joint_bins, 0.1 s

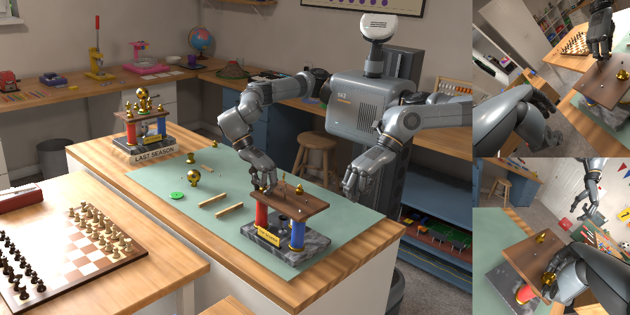R joints 84 30 -62 58 116 -76 -59, 646 25 175, 0 3 -100, -18 98 3, 23, tips 17 27 124, 25 67 125, 6 67 124, -13 40 66. L joints 76 99 -70 119 89 -53 28, 581 312 251, 0 0 -100, -97 26 0, 35, tips 17 -21 123, 26 -72 124, 6 -72 124, -13 -40 66. Torso joints 564. Base. Camera 1521 832 799, -63 -66 -40, -73 68 2

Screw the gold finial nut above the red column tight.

130 122 130 117 128 120 117 48 128 127 128 129 130 128 128 127 128 128 128 128 128 128 128 128 128 128 128 92 128 128 128 128 128 128 128 128 128 128 128 128 128 128 128 128
